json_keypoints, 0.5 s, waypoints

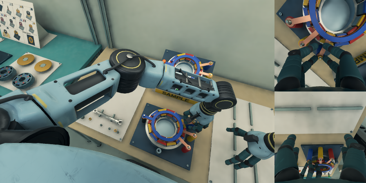R 351 -291 987, 0 26 -97, -100 1 0, 112, tips 19 -66 132, 19 66 131, -19 66 131, -19 -66 131. L 396 -126 973, -7 6 -100, 64 77 0, 9, tips 19 13 131, 19 -12 131, -19 -13 131, -19 14 131. Base. Camera 119 24 1531, 51 21 -83, 38 -93 0
{"right": {"points": [350.9, -321.5, 1102.9, 416.8, -291.4, 986.8, 285.1, -290.1, 987.1], "thumb": [18.9, -66.4, 131.5], "index": [18.6, 65.7, 131.4], "middle": [-18.6, 65.7, 131.4], "ring": [-18.6, -65.9, 131.1]}, "left": {"points": [404.2, -133.2, 1092.5, 405.3, -115.2, 973.0, 386.9, -137.4, 972.9], "thumb": [18.8, 13.0, 130.8], "index": [18.6, -12.0, 130.5], "middle": [-18.6, -13.2, 131.1], "ring": [-18.6, 13.7, 131.0]}, "base": [0.0, 0.0, 0.000]}

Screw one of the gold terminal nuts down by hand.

{"right": {"points": [350.8, -321.4, 1102.9, 416.7, -291.4, 986.8, 285.0, -290.0, 987.0], "thumb": [19.0, -66.3, 131.6], "index": [18.6, 65.6, 131.5], "middle": [-18.6, 65.6, 131.5], "ring": [-18.6, -66.6, 131.2]}, "left": {"points": [404.5, -132.5, 1091.9, 406.7, -114.5, 972.4, 386.9, -135.4, 972.4], "thumb": [18.8, 12.4, 131.1], "index": [18.6, -12.4, 130.9], "middle": [-18.6, -11.4, 130.4], "ring": [-18.6, 11.2, 130.8]}, "base": [0.2, 0.1, 0.000]}
